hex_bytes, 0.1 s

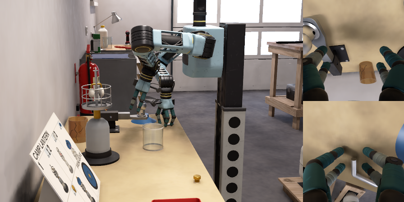R 73 593 2115, 0 100 0, -55 0 84, 34, tips 19 -25 131, 19 25 131, -19 25 131, -19 -25 131. L -76 462 1954, -34 94 2, -6 0 -100, 99, tips 19 58 131, 19 -57 131, -19 -57 132, -19 57 131. Base. Camera 614, 0 22 98, 100 0 0

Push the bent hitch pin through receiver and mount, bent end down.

80080080080080080070480075980D8008A780D8008A780D80075880D8008008008008008001E1800800800800800800800800800800800800800800800
